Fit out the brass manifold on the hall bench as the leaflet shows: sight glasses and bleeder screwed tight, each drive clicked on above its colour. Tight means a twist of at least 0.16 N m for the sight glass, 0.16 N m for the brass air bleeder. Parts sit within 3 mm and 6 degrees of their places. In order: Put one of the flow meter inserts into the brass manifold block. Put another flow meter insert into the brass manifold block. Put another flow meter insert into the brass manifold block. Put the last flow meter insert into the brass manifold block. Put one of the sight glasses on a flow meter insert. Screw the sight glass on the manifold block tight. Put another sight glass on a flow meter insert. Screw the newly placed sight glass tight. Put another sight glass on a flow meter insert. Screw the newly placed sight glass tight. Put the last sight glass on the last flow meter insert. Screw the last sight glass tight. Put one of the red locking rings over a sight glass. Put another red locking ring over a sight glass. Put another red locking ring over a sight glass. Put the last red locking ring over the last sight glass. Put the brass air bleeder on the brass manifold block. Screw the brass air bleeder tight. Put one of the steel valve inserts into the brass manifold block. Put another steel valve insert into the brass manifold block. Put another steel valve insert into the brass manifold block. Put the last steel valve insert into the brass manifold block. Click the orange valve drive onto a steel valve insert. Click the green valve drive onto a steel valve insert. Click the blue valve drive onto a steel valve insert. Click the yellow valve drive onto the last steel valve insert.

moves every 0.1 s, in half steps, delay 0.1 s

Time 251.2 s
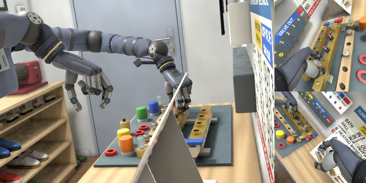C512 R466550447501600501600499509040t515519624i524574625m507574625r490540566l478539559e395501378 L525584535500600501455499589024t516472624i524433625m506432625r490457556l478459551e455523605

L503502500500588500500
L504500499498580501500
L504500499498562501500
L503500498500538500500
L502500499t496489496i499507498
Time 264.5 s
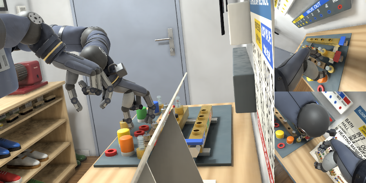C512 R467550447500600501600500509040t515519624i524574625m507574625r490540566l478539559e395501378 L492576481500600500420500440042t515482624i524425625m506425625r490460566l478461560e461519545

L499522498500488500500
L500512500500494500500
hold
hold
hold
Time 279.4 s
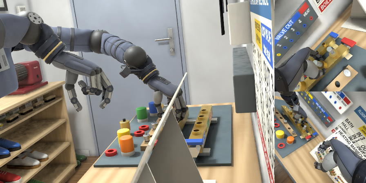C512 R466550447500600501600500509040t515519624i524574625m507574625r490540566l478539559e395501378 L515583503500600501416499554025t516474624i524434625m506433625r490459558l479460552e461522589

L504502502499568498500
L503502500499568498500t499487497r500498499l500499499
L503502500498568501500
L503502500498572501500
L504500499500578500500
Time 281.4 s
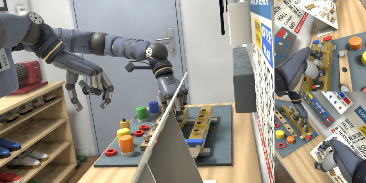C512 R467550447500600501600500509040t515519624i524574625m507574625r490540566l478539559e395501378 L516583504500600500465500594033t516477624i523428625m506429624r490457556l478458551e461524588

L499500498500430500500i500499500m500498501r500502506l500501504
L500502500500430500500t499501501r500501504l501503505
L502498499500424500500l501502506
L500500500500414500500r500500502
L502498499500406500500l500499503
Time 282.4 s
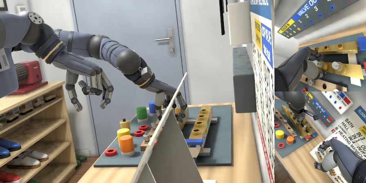C512 R467550447500600501600500509040t515519624i524574625m507574625r490540566l478539559e395501378 L516583504500600499408500461038t515480625i523427625m506426625r490459564l478461560e462527569

L497500500503450500500t500499500i500505500m500505500
Li500505500m500505500r500500501
L498502501501506502500t501492498i500501499m500503498r500499500
L498502501501530502500t501486497i499504499m500505498r500500498l501499498
L498500501500552500500t501485496i499505498m500505497r500500497
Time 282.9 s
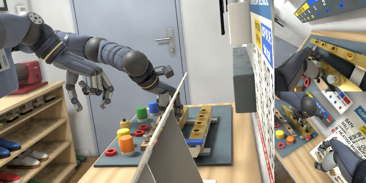C512 R467550447500600501600500509040t515519624i524574625m507574625r490540566l478539559e395501378 L516583503500600500428500430026t515476625i524436625m506434626r490460566l478461560e461527558

L500498503498576501500t500489498i499504499m500505498r500500497l501499497e508488580
L500500503498594501500t499489497i500505498m500506498r500500497
L500500503500600500500t499487497i499506498r500500497l500500498
L500498503500600500500t499485496m500507497r500500497l500500498e494482582
L500500503498600501500m500507498r500500497l500500498
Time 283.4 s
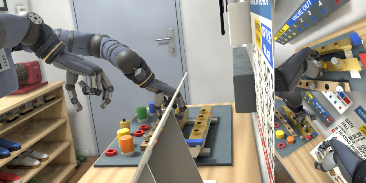C512 R467550447500600501600500509040t515519624i524574625m507574625r490540566l478539559e395501378 L516584503500600501400500496024t516474624i524435625m506434625r490460561l479460556e462525578

L501500502497596500500l500499498
L502500503497584500500t498486497r500499497l500499498e497476535
L502500503497576500500
L502500503499570498500l500499498
L504500502500568500500t498486496r499499499
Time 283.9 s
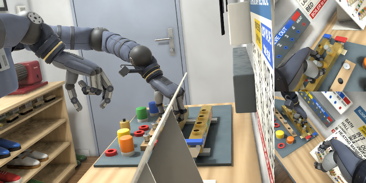C512 R467550447500600501600499509040t515519624i524574625m507574625r490540566l478539559e395501378 L515584503500600500431500572024t516473625i523435625m506434625r491459557l479459553e461520590

L504500502498566501500
L504500502498570501500
L504500502500576500500r500498499
L504500502499576498500
L506500501498566501500
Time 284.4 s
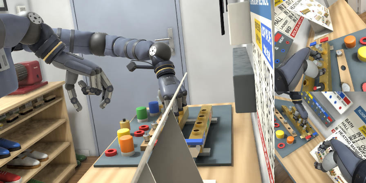C512 R466550447500600501600500509040t515519624i524574625m507574625r490540566l478539559e395501378 L515584503500600501491499600024t516473624i523435625m506434625r490458556l478458551e461525583

L506500501498552501500t498490497i500505499m500506498
L503498500500520500500t499497499i500502499m500502499
L503498500500484500500t500501500i500499500m500499500r500501500
L504498502500450500500t500502500i499497500m500498500
L504498502500424500500t500503500i499496500m500497500
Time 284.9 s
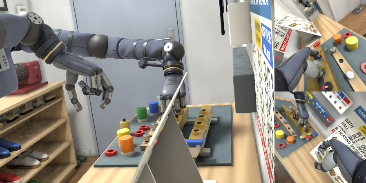C512 R467550447500600501600500509040t515519624i524574625m507574625r490540566l478539559e395501378 L516584503500600500521500598026t517475624i524434625m507433625r490457556l478458551e462526574

L501500502500420500500t500504500i499496500m500496500e492482572
L500500500499426498500t499504500i500495500m500495500r500502503l500502504
L499500498499432498500r500502506l500501503e495484534
L499498498498432501500i501498500l501502506
L499500498498432501500l501501504
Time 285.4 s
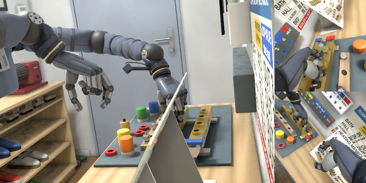C512 R467550447500600501600500509040t515519624i524574625m507574625r490540566l478539559e395500378 L516584504500600501448500585038t516480624i523426625m507426626r490460560l478460554e461522590

L500500500500432500500t499500500r500500502l501501504
L500500500500428500500r500500502l500500502
L500500500500416500500r500500502
L502500499500406500500r500500502l500500501
L502500499500400500500r500500502e510514430
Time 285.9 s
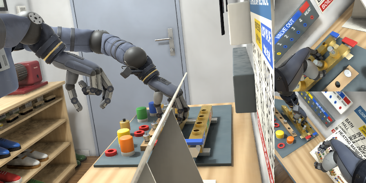C512 R467550447500600501600500509040t515519624i524574625m507574625r490540566l478539559e395500378 L516584504500600500408500538039t515480624i524426625m507426626r490460564l479461559e461523587

L500500500501396502500r500500502
L500498500503394500500e504510402
L499500498503400500500t500494500i500505501m500507500
L499500498503422500500t500489500i500511501m500511500
L496502501501448502500t500497500i500501500m500502500
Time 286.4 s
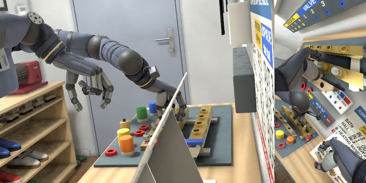C512 R467550447500600501600500509040t515519624i524574625m507574625r490540566l478539559e395501378 L516583504500600499416500446036t515479624i524427625m507428626r490460566l479461560e462527564

L497502502501476502500t501494499i499500499m499500499r500500499l500500499
L500502503501502502500t502490497i499501498m499504497r500500497l501500497
L501500502500528500500t502487496i499505498
L502500503500550500500m500505498r500500497l501499497e509490551
L502500503500574500500t500487497i500504500m500506499r500500497
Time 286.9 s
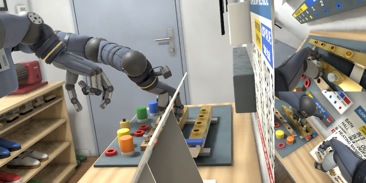C512 R467550447500600501600500509040t515519624i524574625m507574625r490540566l478539559e395501378 L516584503500600500424500435025t515473624i523433624m506433625r490460564l479461557e462528560

L502498503500592500500r500500497l500500498
L502498503500600500500r500500497l500500498e498482594
L502500503500602500500m500505498r500500497l500500498
L502500503498602501500t499486496l500499498
L501500502498598501500t498486496r500499498l500499498e492484556
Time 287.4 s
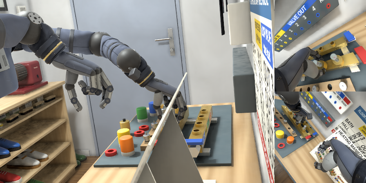C512 R467550447500600501600500509040t515519624i524574625m507574625r490540566l478539559e395501378 L516584503500600501401500513024t516473624i524434625m506434625r490460559l479460554e462524582

L501500502497586500500e498472537
L504500502497576500500
L504498502499572498500t498487497r499499499l500499499
L504498502499568498500
L506500501497566500500
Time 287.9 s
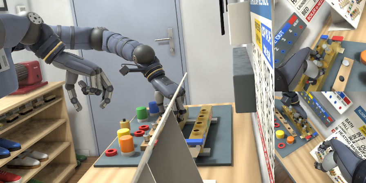C512 R467550447500600501600500509040t515519624i524574625m507574625r490540566l478539559e395501378 L515584504500600501445499584024t516473624i524434625m506433625r490459557l478459551e461521590

L506500501498570501500t497487497i499504499r500498499
L504500499500576500500
L504500499499578498500
L504500499497570500500
L504500499498556501500
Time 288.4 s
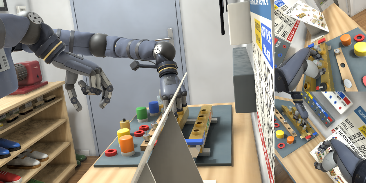C512 R466550447500600501600499509040t515519624i524574625m507574625r490540566l478539559e395501378 L516584504500600501503499600024t516472624i524433625m506433625r490457556l478458551e462526580

L503500498500532500500t496488496
L503500498499512498500
hold
hold
L503500498500488500500t496491498i500504499m500505499
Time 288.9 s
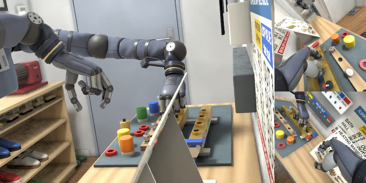C512 R466550447500600501600500509040t515519624i524574625m507574625r490540566l478539559e395501378 L516584504500600500530500595024t516472624i524433625m506433625r490457556l478458551e463526570

L503500498500474500500t499497499i500501499m500502499
L504500499500448500500t501500500i500499500m500499500
L504500499500424500500t501501500i499497500m500498500e490494580
L503500500499420498500t500502500i499496500m500497500
L500500500499426498500t500504500i500496500m500496500
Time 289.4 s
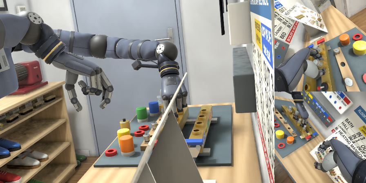C512 R467550447500600501600500509040t515519624i524574625m507574625r490540566l478539559e395501378 L516584504500600501493499600028t516474624i524431625m506431625r490457556l478458551e462526582

L496498498497432500500t500505500r500500503l500501501
L498498497498434501500m500498500r500502506l501502505e497484520
L499500498500432500500t499502500r500501504l500501504
L500500500500432500500i500499500r500502505l500501502
L501500502500426500500r500501504l500500502
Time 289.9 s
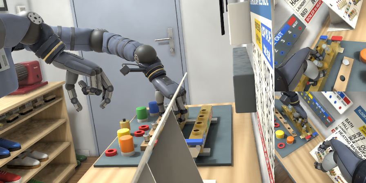C512 R467550447500600501600500509040t515519624i524574625m507574625r490540566l478539559e395501378 L516584503500600500433500574037t516479624i524427625m506427625r490458561l479460555e461521590

L502500499500416500500r500502503
L502498499500406500500r500500502
L499498498500400500500r500500502l500500502e510512430
L499500498500396500500
L500500500503394500500
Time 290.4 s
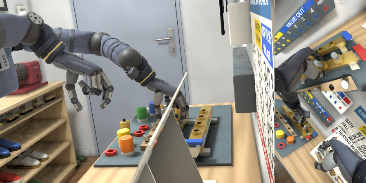C512 R467550447500600501600500509040t515519624i524574625m507574625r490540566l478539559e395501378 L516583504500600499400500501038t515480624i524426625m506427625r490460565l478460557e462524580

L498502501503402500500t500494500i500505500m500505500l501501502e498510401
L497500500501422502500t500492500i500509500m500508500
L497500500501446502500t500495500i500501500m500502500r500500499l501500500
L498502501t501493498i499500499m500501499r500500497l500500498
L501502502501504502500t502489497i499502499m500503498l500500497
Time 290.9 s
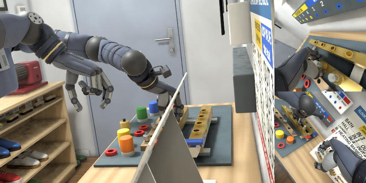C512 R467550447500600501600500509040t515519624i524574625m507574625r490540566l478539559e395500378 L516583503500600499429500429028t514475624i524432625m506432625r490460566l479461560e461527558

L501500502500528500500r500500497
L501498502500550500500t501488497i500505499m500506498r500500497l501499497
L502498503500574500500m500506499r500500497e508486577
L502500503500592500500r500500497l501499498
L502500503500600500500t499487497r500500497l500500498
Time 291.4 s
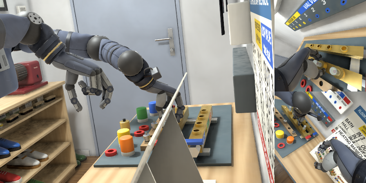C512 R467550447500600501600500509040t515519624i524574625m507574625r490540566l478539559e395501378 L516584503500600500410500457024t516473624i523434624m506433624r490460561l479460555e463526567

L502500503500602500500l500500498e494484585
L501500502498602501500i499502500r500499497l500500498
L501500502498598501500l500499498e492482559
L501500502497586500500e496476538
L501500502497576500500t498488497i500503499r499499499l500499499
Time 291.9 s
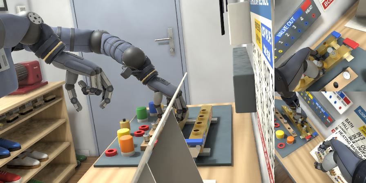C512 R467550447500600501600500509040t515519624i524574625m507574625r490540566l478539559e395501378 L515584503499600501416499555024t516473624i523433625m506433625r490459557l479459551e461520589

L503500500497572500500
L504500502497570500500
L503500500499568498500t498488497r500498499
L504500499499570498500
L504500499500574500500
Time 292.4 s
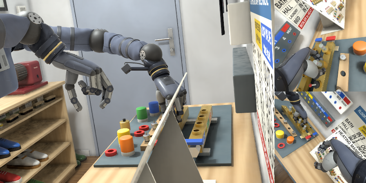C512 R466550447500600501600500509040t515519624i524574625m507574625r490540566l478539559e395501378 L515584504500600501462499592024t516472624i524433624m506433625r490458556l478459551e461522589

L504500499498578501500
L504500499498570501500
L504500499497554500500t497491498m500504499
L503500498499522498500t499497499i500501500m500502499
L503500498500490500500t500501500i500499500m500499500
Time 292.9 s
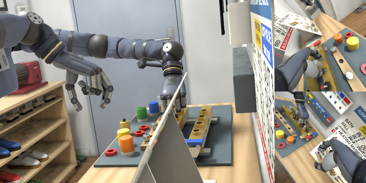C512 R467550447500600501600500509040t515519624i524574625m507574625r490540566l478539559e395501378 L516584504500600500526500597025t517473624i524433624m507433625r490457556l478459551e463526572

L504500499500454500500t500502500i500498500m500498500
L503500500499426498500t500502500i500496500m500497500
L500500503499420498500t499503500i500497500m500496500e492484576
L498500501500426500500
L499498498498432501500t499503500m500498500r500501502l500501502
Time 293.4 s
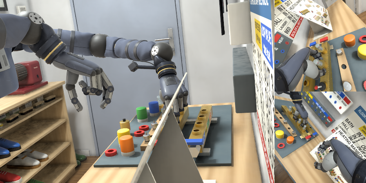C512 R467550447500600501600500509040t515519624i524574625m507574625r490540566l478539559e395501378 L516584504500600501479499598032t517476624i524429624m507429625r490457556l478459551e461525586

L498498497498432501500r500502506l500502505e497484522
L499500498500432500500t499502500i500499501m500499500r500501504l500501504
L500500500500432500500i500498501r500503504
L500498500500428500500r500502504l501501503
L500500500500418500500
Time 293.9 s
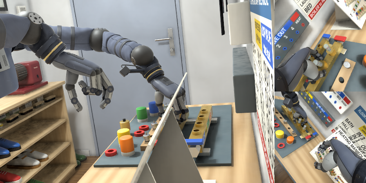C512 R467550447500600501600500509040t515519624i524574625m507574625r490540566l478539559e395501378 L516584504500600500424499565037t515479624i524427625m507427625r490459561l478460555e461521590

L500500497500408500500r500500502l501501503
L500500497500400500500r500500502e510512430
L502500499502396499500
L500500500503394500500r500499501l500499501
L497500500501400502500t500496500i500505500m500505500e498514401
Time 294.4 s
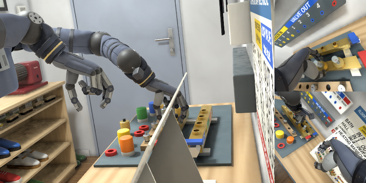C512 R467550447500600501600500509040t515519624i524574625m507574625r490540566l478539559e395500378 L516584504500600499404500474038t515479624i524427625m507426625r490461566l479461559e463526570

L497500500501420502500t500492500i500509500m500508500
L497500500501442502500t500496500i499503500m500502500
L498502501t500502500i500503500m500503500
L498502501503502500500t501498500i500502500
L498502501503526500500t501492499i500506499m499505499r500500498l500500499
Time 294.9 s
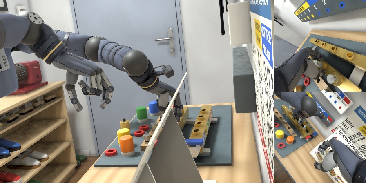C512 R467550447500600501600500509040t515519624i524574625m507574625r490540566l478539559e395501378 L516583503500600499431499428029t515476624i524432626m507431625r490460566l479461560e461527557

L498502501500548500500t501486497i499507498m499506498r500500497l500500497e507490550
L500500503498572501500t500486497i499507498m500507498r500500497l501500497
L500500503498590501500t499486496i499507498m500507497r500500497
L500500503500598500500r500500497l501499498e499486591
L500500503500600500500m500507498r500500497l500500498
